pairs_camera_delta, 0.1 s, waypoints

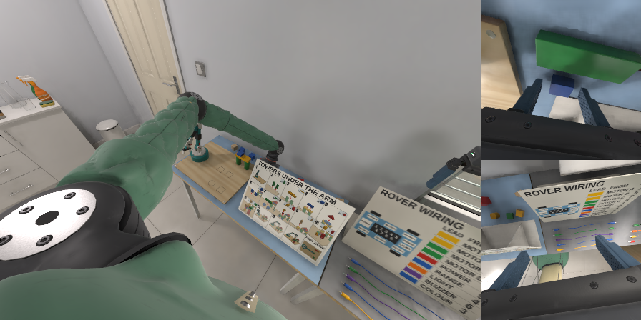R 571 86 417, 1 72 70, 84 38 -39, 110. L 137 116 983, -31 89 33, 78 43 -44, 61. Base. Head 33 44. Camera 1513, -1 -71 -70

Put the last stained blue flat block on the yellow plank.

R: position x=+0 y=+0 z=+0 rotation rx=+0.0 ry=+0.0 rz=-0.1 | L: position x=+0 y=+2 z=+1 rotation rx=+0.1 ry=+0.0 rz=+0.0 | base forward=+0 left=-1 turn_left=+0.0 | head pan=-0.6 tilt=+0.2
